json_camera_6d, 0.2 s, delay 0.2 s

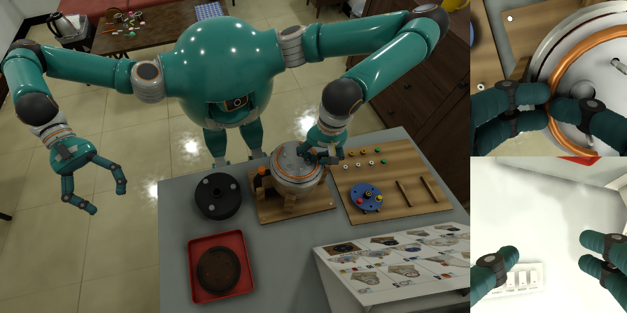R -283 90 529, 58 81 5, 78 -57 26, 50, tips 0 -34 146, 12 33 147, -12 33 147. L 225 9 666, 9 52 85, -99 -1 11, 0, tips 0 9 129, 12 -7 131, -12 -7 131. Base. Camera 784, -11 -53 -84
{"right": {"position": [-0.283, 0.090, 0.529], "rotation": [-0.238, 0.111, 0.965, 0.777, -0.575, 0.258], "gripper": 0.050, "thumb": [0.000, -0.034, 0.146], "index": [0.012, 0.033, 0.147], "middle": [-0.012, 0.033, 0.147]}, "left": {"position": [0.225, 0.009, 0.666], "rotation": [-0.068, 0.852, -0.518, -0.994, -0.012, 0.111], "gripper": 0.000, "thumb": [0.000, 0.009, 0.129], "index": [0.012, -0.007, 0.131], "middle": [-0.012, -0.007, 0.131]}, "base": [0.000, 0.000, 0.000]}

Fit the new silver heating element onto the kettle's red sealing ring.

{"right": {"position": [-0.283, 0.091, 0.529], "rotation": [-0.238, 0.111, 0.965, 0.777, -0.575, 0.258], "gripper": 0.050, "thumb": [0.000, -0.034, 0.146], "index": [0.012, 0.033, 0.147], "middle": [-0.012, 0.033, 0.147]}, "left": {"position": [0.227, 0.013, 0.672], "rotation": [-0.067, 0.853, -0.517, -0.986, 0.023, 0.166], "gripper": 0.000, "thumb": [0.000, -0.013, 0.108], "index": [0.012, 0.010, 0.120], "middle": [-0.012, 0.010, 0.119]}, "base": [0.000, 0.000, 0.000]}
